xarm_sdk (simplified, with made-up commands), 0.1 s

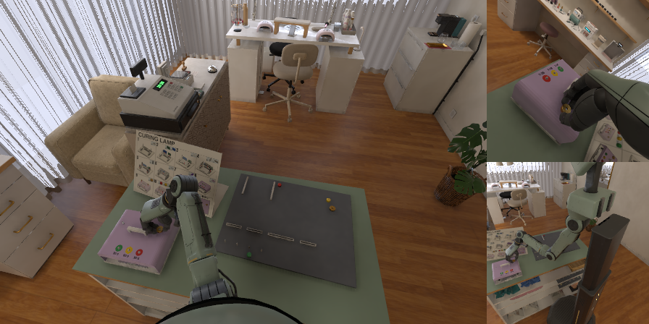R 593 225 109, 0 3 -100, 15 99 3, 18, tips 19 39 148, 31 76 150, 8 76 150, -13 49 79. Base. Camera 110 -13 921, 69 -11 -72, -16 -99 0
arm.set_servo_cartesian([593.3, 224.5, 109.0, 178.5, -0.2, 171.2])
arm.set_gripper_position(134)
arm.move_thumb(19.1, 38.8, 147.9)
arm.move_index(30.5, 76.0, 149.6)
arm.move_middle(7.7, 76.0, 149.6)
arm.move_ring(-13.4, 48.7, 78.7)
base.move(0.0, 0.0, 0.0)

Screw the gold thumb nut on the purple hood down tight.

arm.set_servo_cartesian([592.8, 225.2, 109.2, 178.5, 0.0, 152.3])
arm.set_gripper_position(11)
arm.move_thumb(22.1, 61.7, 140.0)
arm.move_index(29.5, 65.3, 146.6)
arm.move_middle(7.8, 64.0, 144.6)
arm.move_ring(-13.4, 48.7, 74.7)
base.move(0.2, 0.0, 0.0)
